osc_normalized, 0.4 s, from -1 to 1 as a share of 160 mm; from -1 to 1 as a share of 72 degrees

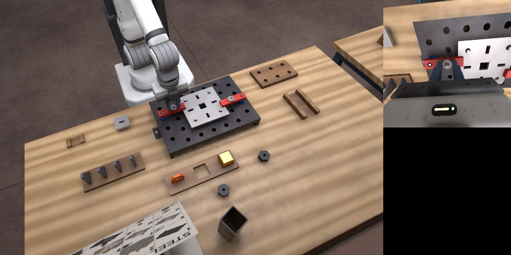R 384 35 875, 0 0 -100, -1 100 0, 25. Base. Camera 909 -76 1522, -53 17 -83, 38 92 -5

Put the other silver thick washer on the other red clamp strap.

[0.003, 0.001, -0.021, 0.000, 0.000, 0.000, 0.99, 0.000, 0.000, 0.000]
